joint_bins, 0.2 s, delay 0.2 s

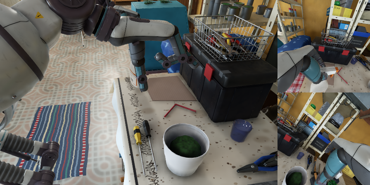R joints 27 112 42 111 83 -63 40, 698 -427 408, 40 -8 -91, 91 -2 41, 76, tips 21 -8 153, 22 122 155, 9 54 93. L joints 2 128 58 121 85 -51 108, 706 103 302, 22 -58 -78, -94 -35 0, 7, tips 19 -37 153, 24 -75 155, 9 -55 79. Torso joints 288. Camera 557 -824 648, 14 80 -58, 99 -17 0

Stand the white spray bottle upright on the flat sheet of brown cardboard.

128 128 128 128 128 128 128 163 128 128 128 128 128 128 128 128 128 123 136 128 115 131 132 122 0 128 128 128 128 128 128 128 128 128 128
